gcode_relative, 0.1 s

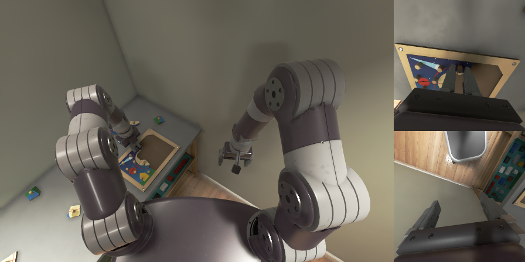R 328 -123 922, 0 0 -100, 0 100 0, 94. L 440 341 796, -6 -9 -99, 84 -55 0, 21. Base. Camera 14 5 1602, 56 3 -83, 6 -100 0

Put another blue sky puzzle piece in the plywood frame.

T2 G91 G1 X-9.2 Y5.8 Z6.3 A0.0 B0.0 C2.3 S25.6
